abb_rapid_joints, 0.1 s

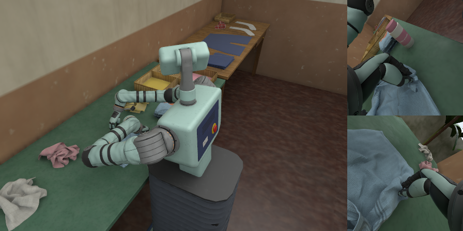R joints 52 31 -39 73 104 -83 -31, 534 -93 43, 0 0 -100, 7 100 0, 0, tips 12 34 106, 18 46 106, 2 45 106. L joints 65 23 -78 103 73 -59 21, 335 -106 42, 0 1 -100, -4 100 1, 0, tips 12 -28 105, 18 -40 105, 4 -40 106. Torso joints 252. Base. Camera -297 767 1016, 37 -71 -60, -88 -47 2
T_ROB_R: MoveAbsJ [52.1,31.1,-39.3,72.5,104.0,-82.8,-30.8], vmax, fine, tool0;
T_ROB_R: g_MoveTo 0.0;
T_ROB_R: Set_thumb [12.0,33.6,105.6];
T_ROB_R: Set_index [17.7,46.0,106.1];
T_ROB_R: Set_middle [2.0,45.5,105.9];
T_ROB_L: MoveAbsJ [65.4,23.3,-77.9,103.2,72.8,-58.7,21.1], vmax, fine, tool0;
T_ROB_L: g_MoveTo 0.0;
T_ROB_L: Set_thumb [12.1,-27.8,105.0];
T_ROB_L: Set_index [18.0,-40.1,104.8];
T_ROB_L: Set_middle [3.9,-40.3,105.8];
Set_torso [251.6];
Set_base [0.0,0.0,0.0];

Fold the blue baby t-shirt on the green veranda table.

T_ROB_R: MoveAbsJ [52.1,31.3,-39.2,72.6,103.4,-82.1,-29.7], vmax, fine, tool0;
T_ROB_R: Set_thumb [16.6,67.3,87.7];
T_ROB_R: Set_index [15.9,24.7,95.2];
T_ROB_R: Set_middle [4.0,33.9,100.0];
T_ROB_L: MoveAbsJ [65.3,23.2,-77.8,103.5,72.3,-59.1,22.3], vmax, fine, tool0;
T_ROB_L: g_MoveTo 0.3;
T_ROB_L: Set_thumb [16.8,-59.5,89.9];
T_ROB_L: Set_index [14.7,-20.0,93.4];
T_ROB_L: Set_middle [4.3,-29.3,99.4];
Set_base [0.0,0.1,0.0];
